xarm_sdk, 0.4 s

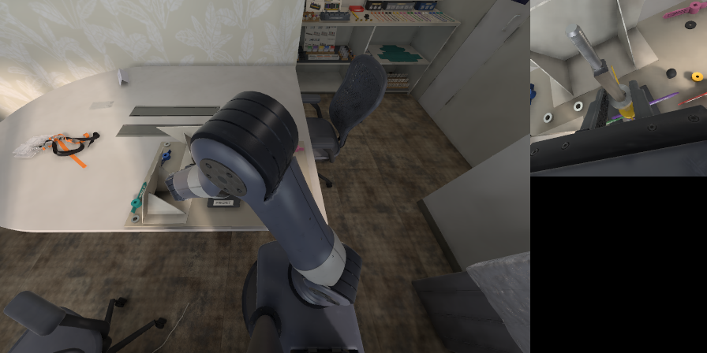R 423 346 231, 75 -12 -65, -15 -99 1, 32. Base. Head 0 56. Camera 11 155 778, 56 0 -83, 0 -100 0
arm.set_servo_cartesian([423.0, 346.2, 230.7, 179.3, -49.7, -7.9])
arm.set_gripper_position(249)
base.move(0.0, 0.0, 0.0)
head.move(-0.1, 56.1)

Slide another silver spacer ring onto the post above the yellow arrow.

arm.set_servo_cartesian([422.9, 346.8, 220.0, 179.4, -49.7, -7.9])
arm.set_gripper_position(0)
